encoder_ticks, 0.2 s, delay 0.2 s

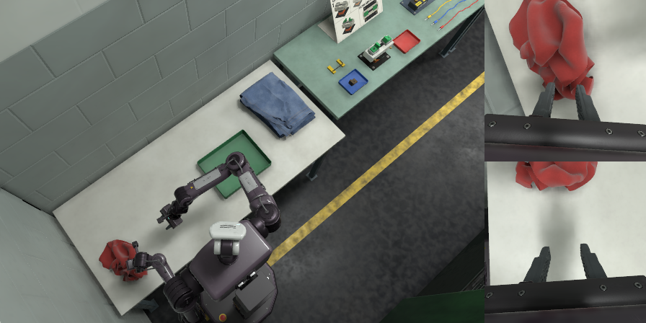R joints 76 18 -101 97 -46 -17 68, 437 113 194, 16 46 -87, 98 -1 18, 44. L joints -19 7 -2 115 52 -77 -73, 382 350 118, 25 26 -93, -38 -86 -34, 30. Torso joints 883. Base. Camera -140 115 2206, 27 -24 -93, -64 -77 1
2913,2247,900,3149,1526,1854,2821,44,1831,2122,2029,3357,2642,1176,1215,30,883,0,0,2048

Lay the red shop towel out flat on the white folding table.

2913,2247,900,3148,1527,1854,2821,44,1804,2258,1881,3350,2714,1246,1204,30,883,0,0,2048
